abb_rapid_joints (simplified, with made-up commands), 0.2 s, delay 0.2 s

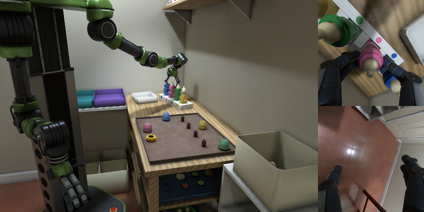R joints 14 -11 117 0 -103 0, 471 -320 830, 66 -17 -73, 71 -18 68, 126, tips 0 -75 146, 12 74 147, -12 74 147. L joints 78 56 36 -38 -105 -75, 157 871 930, 0 0 -100, -99 -15 0, 48, tips 0 33 145, 12 -32 147, -12 -32 147. Torso joints 618. Base. Camera 994 -642 1350, -51 80 -32, 84 54 0
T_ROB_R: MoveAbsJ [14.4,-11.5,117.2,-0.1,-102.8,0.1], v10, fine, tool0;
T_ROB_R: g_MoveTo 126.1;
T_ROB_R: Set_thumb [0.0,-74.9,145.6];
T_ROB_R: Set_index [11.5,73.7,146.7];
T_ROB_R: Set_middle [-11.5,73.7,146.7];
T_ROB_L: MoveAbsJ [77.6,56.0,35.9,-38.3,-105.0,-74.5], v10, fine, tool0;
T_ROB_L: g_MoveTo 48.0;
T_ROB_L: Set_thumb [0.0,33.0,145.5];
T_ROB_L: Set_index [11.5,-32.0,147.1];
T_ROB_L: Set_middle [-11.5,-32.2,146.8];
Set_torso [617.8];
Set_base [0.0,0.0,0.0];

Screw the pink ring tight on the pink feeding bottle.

T_ROB_R: Set_index [11.5,73.6,146.8];
T_ROB_R: Set_middle [-11.5,73.6,146.8];
T_ROB_L: MoveAbsJ [77.3,48.7,50.0,-40.1,-97.7,-94.2], v300, fine, tool0;
T_ROB_L: g_MoveTo 31.3;
T_ROB_L: Set_thumb [0.0,22.6,142.9];
T_ROB_L: Set_index [11.5,-23.8,145.1];
T_ROB_L: Set_middle [-11.5,-24.1,144.8];
Set_base [0.0,-0.1,0.0];
